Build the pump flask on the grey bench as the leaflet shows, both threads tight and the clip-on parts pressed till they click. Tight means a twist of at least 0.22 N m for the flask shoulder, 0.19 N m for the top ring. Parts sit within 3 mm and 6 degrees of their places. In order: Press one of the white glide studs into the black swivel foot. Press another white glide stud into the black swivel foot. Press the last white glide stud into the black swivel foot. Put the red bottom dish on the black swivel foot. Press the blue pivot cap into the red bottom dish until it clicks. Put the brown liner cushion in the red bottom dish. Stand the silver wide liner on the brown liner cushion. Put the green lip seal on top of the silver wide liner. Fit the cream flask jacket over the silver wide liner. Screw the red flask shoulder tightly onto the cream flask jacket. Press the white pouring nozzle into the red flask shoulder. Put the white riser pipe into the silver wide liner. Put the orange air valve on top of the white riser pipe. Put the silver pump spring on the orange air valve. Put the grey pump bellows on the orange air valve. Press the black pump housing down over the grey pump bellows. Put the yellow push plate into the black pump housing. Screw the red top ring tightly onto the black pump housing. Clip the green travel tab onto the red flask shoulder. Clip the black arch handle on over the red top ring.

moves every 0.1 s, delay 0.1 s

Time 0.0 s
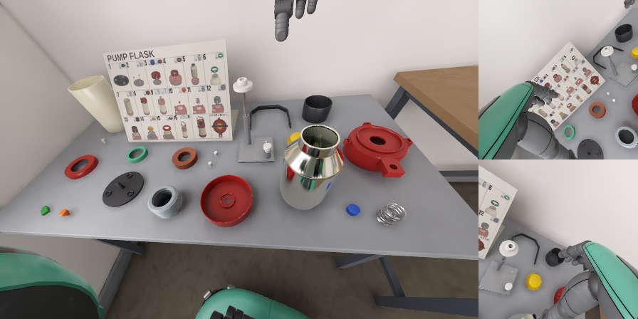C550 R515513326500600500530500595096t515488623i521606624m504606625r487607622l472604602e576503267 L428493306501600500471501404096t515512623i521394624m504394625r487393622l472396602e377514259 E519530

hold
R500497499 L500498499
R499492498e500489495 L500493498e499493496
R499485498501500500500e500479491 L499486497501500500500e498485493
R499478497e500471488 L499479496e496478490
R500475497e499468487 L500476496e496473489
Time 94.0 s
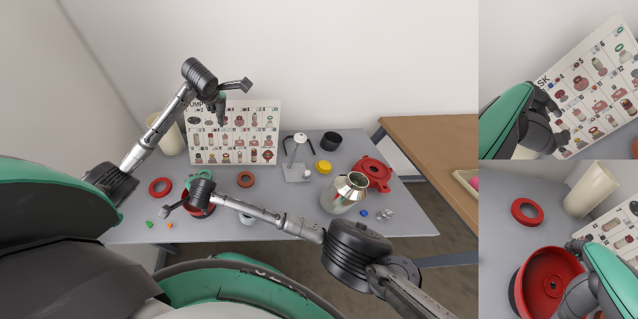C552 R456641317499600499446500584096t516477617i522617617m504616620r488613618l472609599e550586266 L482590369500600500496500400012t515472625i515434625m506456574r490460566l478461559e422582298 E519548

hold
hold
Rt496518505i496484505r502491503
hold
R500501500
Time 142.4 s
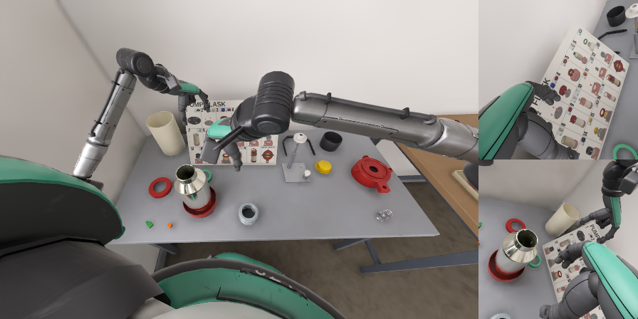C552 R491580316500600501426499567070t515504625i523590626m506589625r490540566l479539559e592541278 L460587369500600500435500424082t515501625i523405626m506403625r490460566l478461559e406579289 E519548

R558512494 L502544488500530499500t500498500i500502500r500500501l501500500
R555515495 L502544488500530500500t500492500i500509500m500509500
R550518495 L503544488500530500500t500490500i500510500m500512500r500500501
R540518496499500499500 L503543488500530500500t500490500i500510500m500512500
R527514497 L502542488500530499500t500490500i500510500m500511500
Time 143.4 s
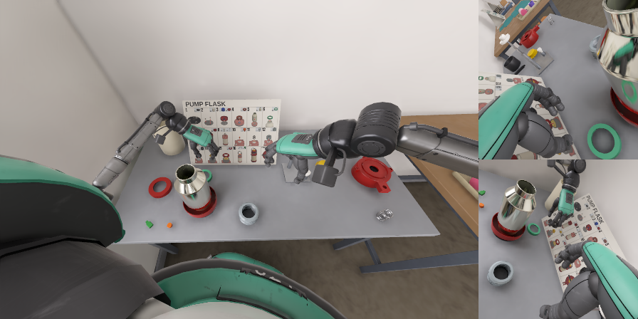C552 R527590313500600500426500567070t515504625i523590626m506589625r490540566l479539559e617544252 L462628357500600500401500517038t515479625i523426626m506427625r490460566l479461559e410584287 E519548

L504535479500521500500t500492498i500505499m500504499r500500497l500500498
L503530481500517500500t500499500i501500500m500501500r500500499l500500501
L502523489500509500500i500499500r500500501l500500501
L500514497
L500507500m500499500
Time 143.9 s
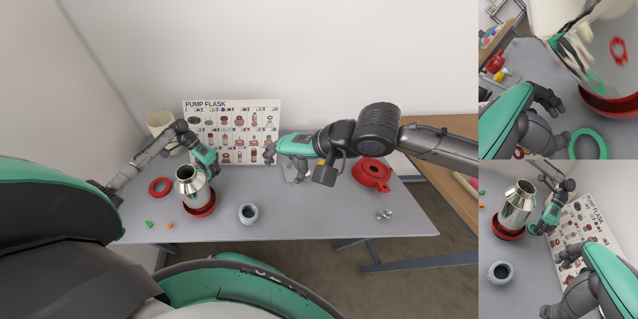C552 R527590313500600500426500567070t515504625i523590626m506589625r490540566l479539559e617544252 L463644349501600500411501546030t515476624i524430625m506430625r490460565l479461560e414586288 E519548

hold
hold
hold
L497502501
L494507501m500501500
L493512502
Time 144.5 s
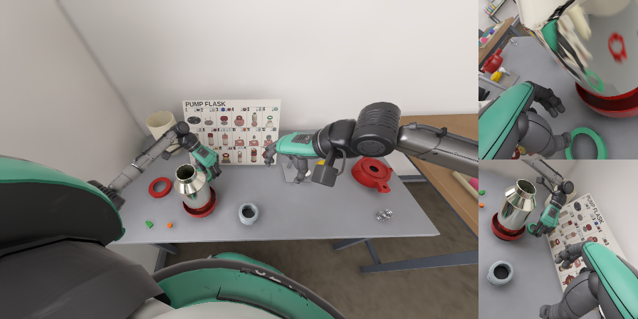C552 R527590313500600500426500567070t515504625i523590626m506589625r490540566l479539559e617544252 L462647349500600500411500546032t515476624i523430625m506430625r490460566l479461560e415586288 E519548

L495515502t500499500i500501500m500501500
L497517501t500495499m500501500r500500499l500500499
L499518500t500499500r500499500l501500500
L500516500t500497500m500501500r500500499
L500512500t500501500i500501500r500500501l500500501
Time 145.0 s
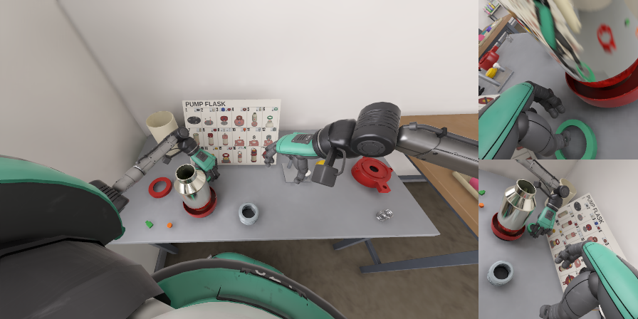C552 R527590313500600500426500567070t515504625i523590626m506589625r490540566l479539559e617544252 L461655350500600500411501546028t515474624i523431625m506431625r490459566l479461559e418588288 E519548

Lt500501500
hold
L500501500
Ll500500499
Lt500502500
L499499500
L499497500
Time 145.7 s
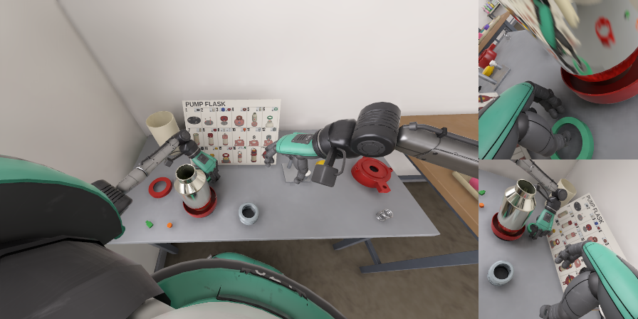C552 R527590313500600500426500567070t515504625i523590626m506589625r490540566l479539559e617544252 L461657350500600500411500546028t515474624i523432625m506432625r490460567l478461559e418588289 E519548

L500496500
hold
Lt500499500
L500499500
Lt500496500i500504500m500505500
hold
